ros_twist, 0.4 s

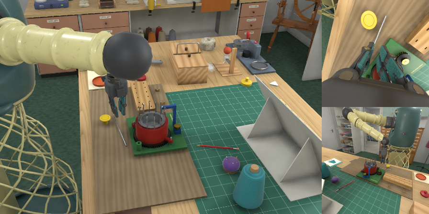R 475 -195 113, 0 0 -100, 100 9 0, 18. Base. Camera 218 -1276 919, 31 75 -58, 92 -38 0

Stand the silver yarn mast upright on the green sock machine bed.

twist: {linear: {x: -0.005, y: -0.001, z: -0.051}, angular: {x: 0.01, y: 0.02, z: -0.21}}
gripper: {position: 0.018}
cmd_vel: {linear: {x: 0.000, y: 0.000}, angular: {z: 0.000}}
